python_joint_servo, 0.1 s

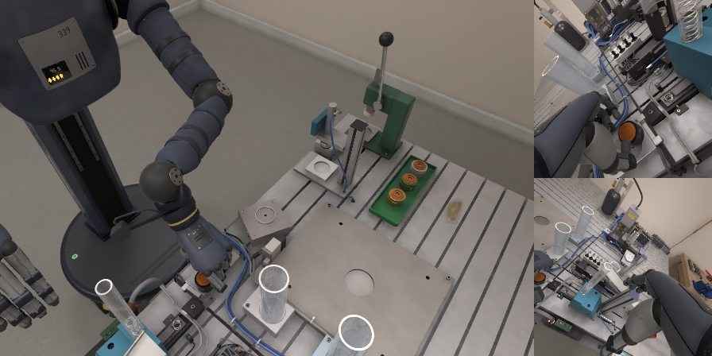R joints 74 57 -39 110 66 -101 38, 535 -304 295, 0 0 -100, 100 0 0, 96, tips 15 -12 123, 21 106 124, 4 106 125, -13 107 122, -28 104 102. L joints 58 -1 -64 75 19 -83 57, 603 -93 32, 0 0 -100, -100 9 0, 22, tips 16 -21 106, 17 -73 107, 7 -43 75, -10 -41 65, -22 -40 59. Torso joints 630. Camera 902 -278 722, -41 51 -76, 78 63 1
right.servo_j([1.285, 0.990, -0.684, 1.913, 1.150, -1.756, 0.665])
right.gripper.move(0.096)
right.move_thumb(0.015, -0.012, 0.123)
right.move_index(0.021, 0.106, 0.124)
right.move_middle(0.004, 0.106, 0.125)
right.move_ring(-0.013, 0.107, 0.122)
right.move_little(-0.028, 0.104, 0.102)
left.servo_j([1.005, -0.024, -1.122, 1.309, 0.340, -1.447, 1.002])
left.gripper.move(0.022)
left.move_thumb(0.016, -0.021, 0.106)
left.move_index(0.017, -0.073, 0.107)
left.move_middle(0.007, -0.043, 0.075)
left.move_ring(-0.010, -0.041, 0.065)
left.move_little(-0.022, -0.040, 0.059)
torso.move(0.630)

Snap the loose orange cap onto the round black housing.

left.servo_j([0.995, -0.024, -1.127, 1.308, 0.331, -1.439, 1.007])
left.move_little(-0.021, -0.040, 0.058)
